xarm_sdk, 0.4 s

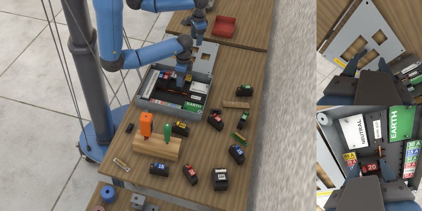R 340 -121 73, 0 0 -100, -34 -94 0, 60. L 435 117 124, 0 0 -100, 29 -96 0, 60. Base. Camera 189 -1118 1102, 2 63 -78, 100 -4 0
right.set_servo_cartesian([340.3, -121.5, 73.3, -180.0, -0.1, -19.9])
right.set_gripper_position(544)
left.set_servo_cartesian([435.5, 117.0, 123.5, 180.0, 0.0, 16.8])
left.set_gripper_position(544)
base.move(0.0, 0.0, 0.0)

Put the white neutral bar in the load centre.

right.set_servo_cartesian([341.5, -132.6, 98.2, -179.9, 0.0, -19.9])
right.set_gripper_position(309)
left.set_servo_cartesian([435.2, 117.2, 123.6, 180.0, 0.0, 16.8])
